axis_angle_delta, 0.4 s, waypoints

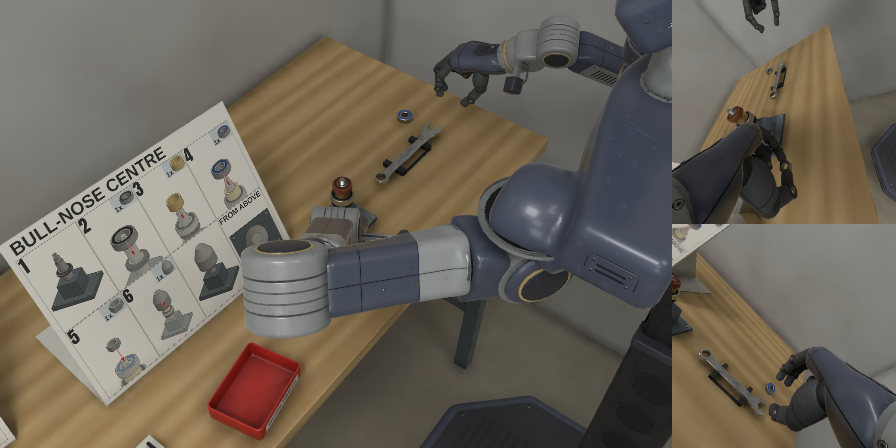R 429 -238 152, 28 -3 -96, 95 17 27, 33, tips 15 23 125, 24 71 126, 6 70 125, -10 40 66, -21 40 59. L 386 134 43, -1 0 -100, -49 87 1, 5, tips 19 -32 108, 19 -59 109, 7 -45 63, -10 -43 56, -22 -42 50. Base. Camera -100 815 1077, 41 -53 -75, -79 -61 0

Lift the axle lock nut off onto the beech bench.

right position: 0.0 -0.1 0.0; gripper: 3.3; thumb: 0.0 0.0 0.0; index: 0.0 0.0 0.0; middle: 0.0 0.0 0.0; ring: 0.0 0.0 0.0; little: -0.1 0.0 0.0
left position: -0.9 0.8 -4.0; rotation: -0.10 -0.04 -0.99 3.9; gripper: 0.0; thumb: 0.2 -2.2 -1.5; index: 0.5 2.3 -1.7; middle: 0.0 0.0 0.1; ring: 0.0 0.0 0.0; little: 0.1 0.1 0.1
base: 0.1 0.0 0.0
